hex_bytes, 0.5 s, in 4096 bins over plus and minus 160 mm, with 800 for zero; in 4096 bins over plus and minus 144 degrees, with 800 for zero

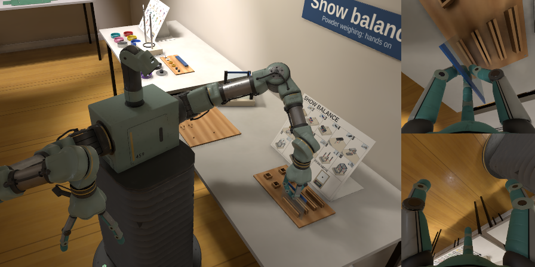R -270 756 613, 0 100 0, 77 0 64, 142, tips 0 -82 147, 71 41 147, -71 41 147. L 377 948 952, 0 100 0, 90 0 43, 0, tips 0 9 147, 7 -5 146, -6 -5 146. Base. Camera 1029, 1 58 82, 100 -2 0

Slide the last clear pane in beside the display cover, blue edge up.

80080080080080080000080080080080080080080080080080680268E800800800FFF8008008008008008007FA80F807800800800
